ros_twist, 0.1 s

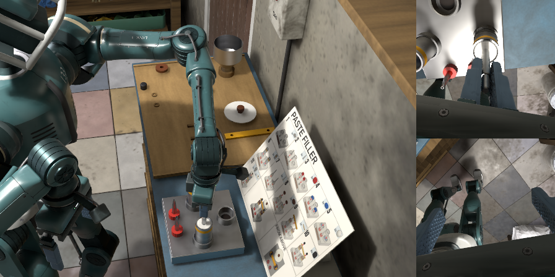R 310 -279 389, 0 0 -100, 0 -100 0, 110. L 480 18 176, 0 0 -100, 14 -99 0, 11. Base. Camera 695 -754 1227, -19 68 -71, 95 30 3

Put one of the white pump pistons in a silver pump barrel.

right_twist: {linear: {x: 0.000, y: 0.000, z: 0.000}, angular: {x: 0.00, y: 0.00, z: 0.00}}
right_gripper: {position: 0.110}
left_twist: {linear: {x: 0.001, y: 0.000, z: -0.024}, angular: {x: 0.00, y: 0.00, z: 0.00}}
left_gripper: {position: 0.000}
cmd_vel: {linear: {x: 0.000, y: 0.000}, angular: {z: 0.00}}
